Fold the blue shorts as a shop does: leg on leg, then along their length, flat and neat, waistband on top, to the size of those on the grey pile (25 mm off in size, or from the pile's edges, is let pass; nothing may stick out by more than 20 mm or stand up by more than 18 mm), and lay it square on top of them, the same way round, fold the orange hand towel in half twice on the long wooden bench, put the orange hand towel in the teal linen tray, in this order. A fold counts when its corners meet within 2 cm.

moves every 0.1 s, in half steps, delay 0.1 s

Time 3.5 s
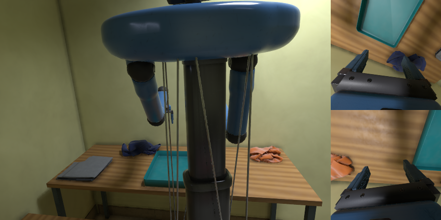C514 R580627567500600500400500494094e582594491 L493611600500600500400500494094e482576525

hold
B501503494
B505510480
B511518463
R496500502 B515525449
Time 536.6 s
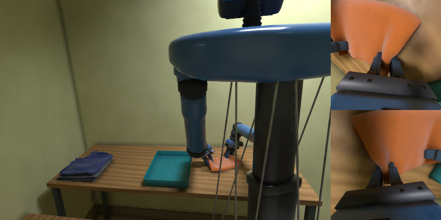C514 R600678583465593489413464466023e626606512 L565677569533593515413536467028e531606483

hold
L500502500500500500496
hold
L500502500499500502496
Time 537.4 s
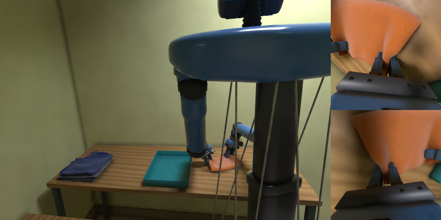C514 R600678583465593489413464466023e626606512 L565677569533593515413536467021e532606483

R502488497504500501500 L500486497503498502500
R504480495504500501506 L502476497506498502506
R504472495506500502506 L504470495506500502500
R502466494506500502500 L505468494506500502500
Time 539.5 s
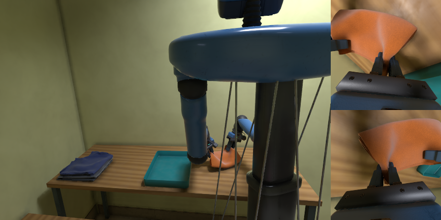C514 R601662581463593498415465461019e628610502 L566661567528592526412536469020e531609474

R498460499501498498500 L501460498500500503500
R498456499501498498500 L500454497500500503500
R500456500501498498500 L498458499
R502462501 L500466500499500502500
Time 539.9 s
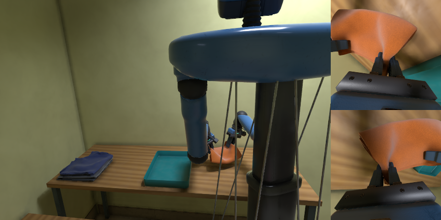C514 R601654581464593499415467460019e627609502 L567653567526593526411534469020e532609475

R499474502 L500476500
R499484502 L500486500499500502500
R500492500501500498500 L500494500
hold
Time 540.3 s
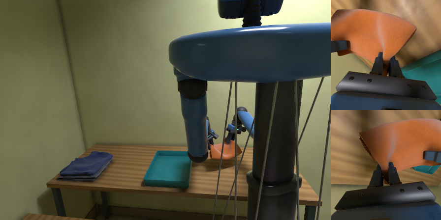C514 R601648581464593499415467459019e627609503 L566648567526593525411533469020e532609476

hold
hold
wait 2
R500494500 L500494500
R500480500e500482503 L500482500e500482497
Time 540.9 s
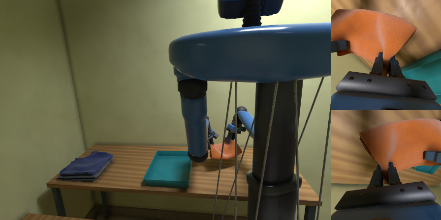C514 R601647581465594500414468459019e627609503 L567647567525594525411533468020e532609477

R500464500e500464503 L498466499e500464497
R500458500e500456500 L500458497e500456497
R500462497e500458500 L500460497e500460497
R501472498e500470500 L500472500e500470500
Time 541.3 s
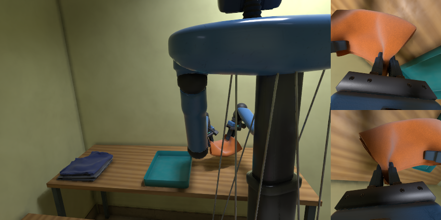C514 R601641581465594500414468459019e627603503 L566641567525593525411533468020e532602476

hold
hold
hold
hold
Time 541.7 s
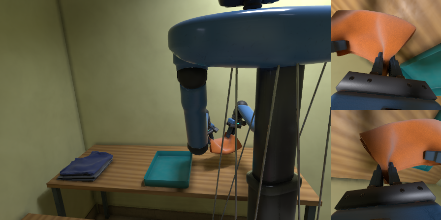C514 R601637581465594500414468459019e627599503 L566637567525594525411533468020e532599476

hold
R498498499
B500500502
B503503511
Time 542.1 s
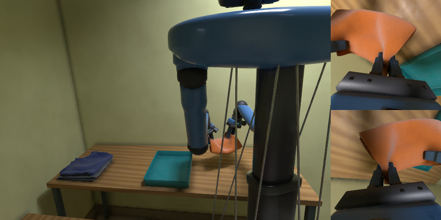C514 R601637581465594500414468459019e627599503 L566637567525593525411533468020e532599477

B507507526
B511512541
B514515554
B516518563
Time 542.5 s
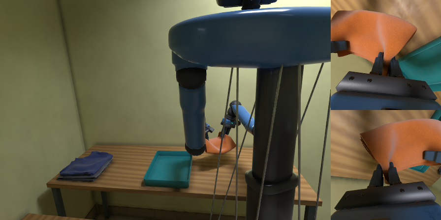C514 R592637583464593498417468455019e619599508 L558637567523594526413532464020e526599475

B517519567
L500498497 B516519567
R502498497500498500506 L502496497500498500506 B515517564
B513515556
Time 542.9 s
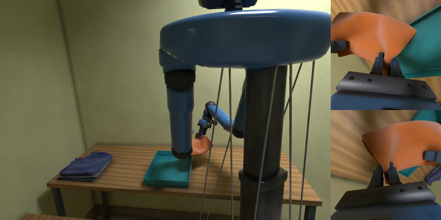C514 R548638587467594490429468438019e595599519 L519638564518594531423533445020e511599467

L504498498502500501500 B511512544
B507508529
R504498501 L503498500500500500506 B503503513
hold
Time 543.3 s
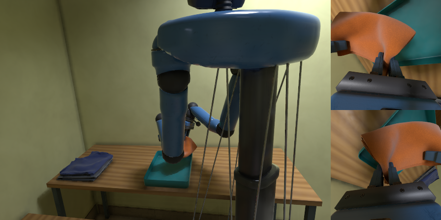C514 R522637584469594486438468428019e578599523 L497638557513593533431533435019e502599460

hold
hold
hold
L496500499500500500500
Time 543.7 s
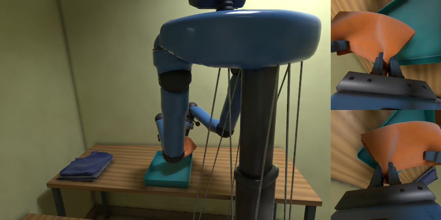C514 R523637584468594485439468428019e578599523 L497637557513593533431533435019e502599460

hold
hold
hold
hold
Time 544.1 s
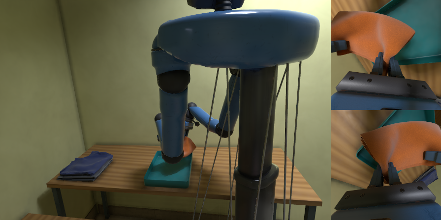C514 R522637584468594485439468428019e578599523 L496637557513593533431533435019e502599460

hold
hold
hold
R496500499500498500500 L498500496500498500500
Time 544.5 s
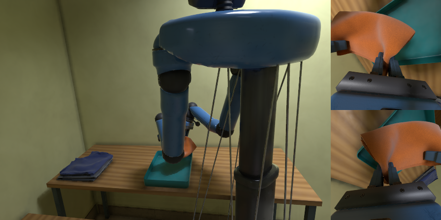C514 R522637584468594485439468428019e578599523 L497637557513593533431533435019e502599460

R491500498500494500500 L499500492500494500500
R487498497501490498500 L495500486500490500500
R481498495501488498500 L494498482499488502500
R475498493503484500500 L492498478497484500500
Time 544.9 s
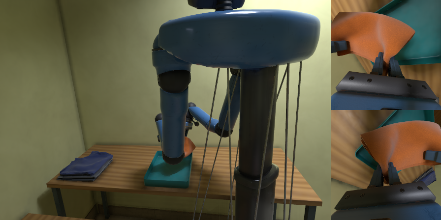C514 R520637584469594484442468425019e577599524 L496637555511593534434533432019e502599458

R472498493503482500500 L491500475497480500500
R473500492501482498506 L491502475497480500500
R473500489501482498500 L493500477497480500500
R473498492503480500500 L493500477498480503500
